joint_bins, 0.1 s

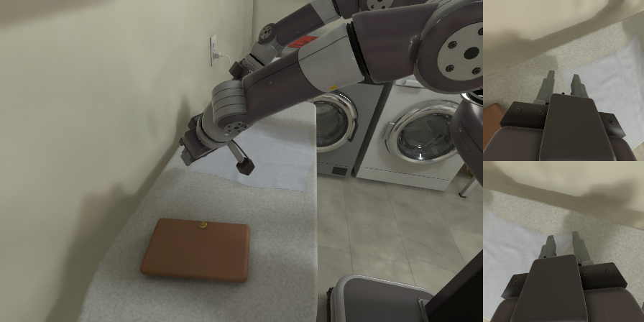R joints 12 64 11 49 47 35 -73, 719 -238 940, 54 31 -78, 46 -89 -4, 35. L joints -6 61 13 49 43 30 -61, 714 47 948, 48 -39 -78, -57 -82 5, 35. Torso joints 737. Camera 522 494 1314, 15 -77 -62, -98 -21 3

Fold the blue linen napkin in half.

130 137 125 118 132 131 124 95 127 141 121 115 128 133 127 95 128
